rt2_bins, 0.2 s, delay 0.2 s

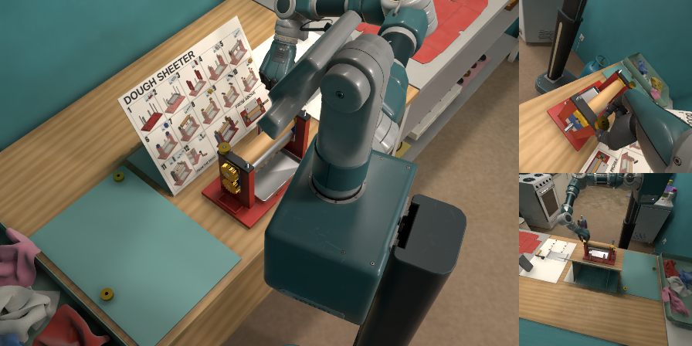R 327 -498 198, 0 0 -100, -7 100 0, 13, tips 15 27 124, 15 65 124, 6 45 63, -10 43 56, -22 42 51. Base. Camera -39 460 1220, 25 -55 -80, -91 -41 0

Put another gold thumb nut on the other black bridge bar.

0 127 129 127 128 128 128 255 128 128 128 128 128 128 128 128 128 128 128 128 128 128 128 128 128 128
